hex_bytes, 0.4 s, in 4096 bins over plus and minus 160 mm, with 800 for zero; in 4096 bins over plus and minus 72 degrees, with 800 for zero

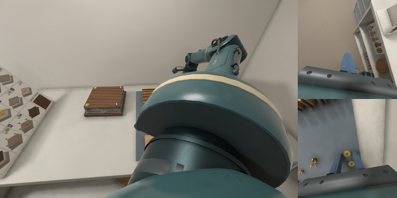R 232 492 668, 0 100 0, -7 0 100, 32. L -468 315 -138, -33 93 17, 44 0 90, 0. Base. Head -64 40. Camera 518, 0 64 77, 100 0 0

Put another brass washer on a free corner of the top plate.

7F4801829800800800B67800800800800800800FFF800800800800800
